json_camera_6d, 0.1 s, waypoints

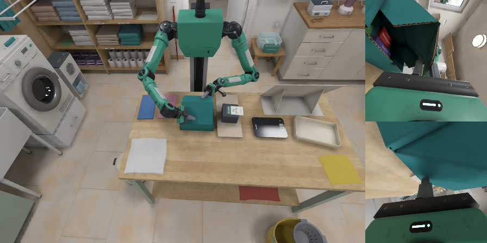R 70 -20 1227, 78 23 58, 5 -95 30, 0. L 139 -157 1264, -63 61 -47, -4 -64 -77, 17. Base. Camera 1988, -5 -58 -81
{"right": {"position": [0.070, -0.020, 1.227], "rotation": [-0.617, 0.206, 0.759, 0.052, -0.952, 0.301], "gripper": 0.000}, "left": {"position": [0.139, -0.157, 1.264], "rotation": [0.773, 0.468, -0.429, -0.040, -0.639, -0.768], "gripper": 0.017}, "base": [0.000, 0.000, 0.000]}

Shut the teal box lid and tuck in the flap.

{"right": {"position": [0.069, -0.019, 1.228], "rotation": [-0.618, 0.205, 0.759, 0.053, -0.952, 0.301], "gripper": 0.000}, "left": {"position": [0.139, -0.187, 1.292], "rotation": [0.775, 0.462, -0.432, -0.042, -0.644, -0.764], "gripper": 0.015}, "base": [0.000, 0.000, 0.000]}
